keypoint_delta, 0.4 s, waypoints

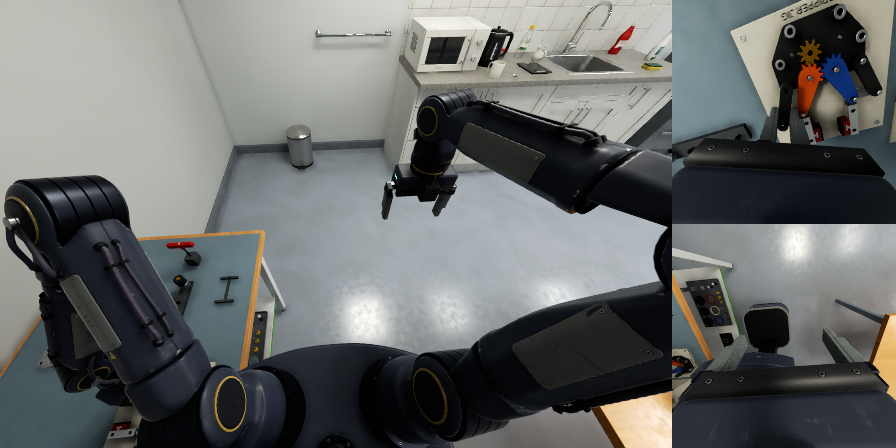R 173 404 361, 0 100 0, 100 0 8, 110. L -458 719 70, -1 100 0, -32 0 -95, 15. Base. Camera 775, 0 78 63, 100 0 0

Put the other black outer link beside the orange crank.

R500500500 L501505498503501516494500487 B500500500
